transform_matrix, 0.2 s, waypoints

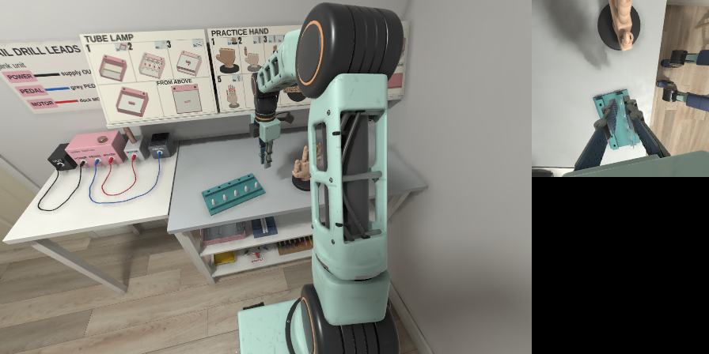R 558 22 160, -1 0 -100, -95 -32 1, 17. Camera -1 121 662, 68 -12 -72, -18 -98 0
matrix: 0.324 -0.946 -0.005 0.558 -0.946 -0.324 -0.001 0.022 -0.001 0.006 -1.000 0.160; gripper: 0.017

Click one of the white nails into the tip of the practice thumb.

matrix: 0.325 -0.946 -0.003 0.555 -0.946 -0.325 0.002 0.051 -0.003 0.002 -1.000 0.119
